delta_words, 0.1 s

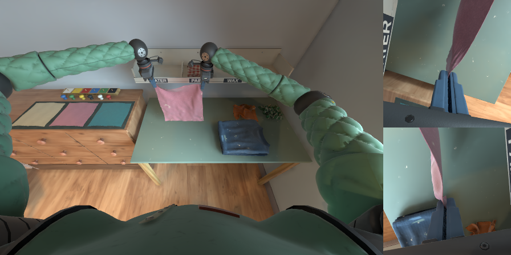R 67 476 684, -8 99 11, 2 -11 99, 2. L -227 464 685, 13 99 9, 9 8 -99, 2. Base. Head 0 52. Camera 1621, 0 79 61, 100 0 0

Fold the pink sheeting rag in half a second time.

R left 2 up 2 away 3 tipnear 1 ccw 1 tipright 1 close 1 L left 4 down 8 away 1 cw 5 close 2 B500500500
